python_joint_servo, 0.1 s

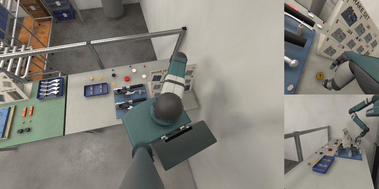R joints 44 100 130 -83 0, 200 -116 57, -5 5 -100, 71 -70 -7, 25, tips 15 19 124, 15 75 125, 6 44 74. Torso joints 993. Base. Head -25 68. Camera -9 148 1069, 34 -16 -93, -42 -91 0
arm.servo_j([0.773, 1.745, 2.263, -1.445, -0.001])
arm.gripper.move(0.025)
arm.move_thumb(0.015, 0.019, 0.124)
arm.move_index(0.015, 0.075, 0.125)
arm.move_middle(0.006, 0.044, 0.074)
torso.move(0.993)
base.move(0.000, 0.000, 0.000)
head.move(-0.437, 1.188)

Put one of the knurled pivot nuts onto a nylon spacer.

arm.servo_j([0.720, 1.803, 2.188, -1.428, 0.001])
arm.move_thumb(0.015, 0.019, 0.125)
